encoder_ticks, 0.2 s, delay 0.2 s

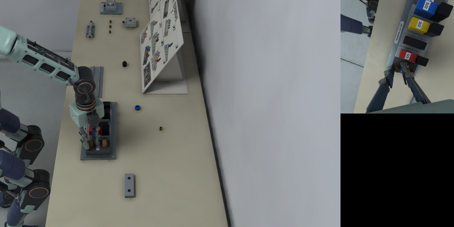R joints 81 46 51 110 -48 48 -112, 375 -303 65, 0 0 -100, 95 32 0, 23. Torso joints 330. Camera 274 -1237 1157, 27 65 -71, 94 -32 7
2967,2568,2631,3305,1503,2598,771,23,330

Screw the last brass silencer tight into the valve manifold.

2966,2567,2630,3305,1504,2598,771,0,330
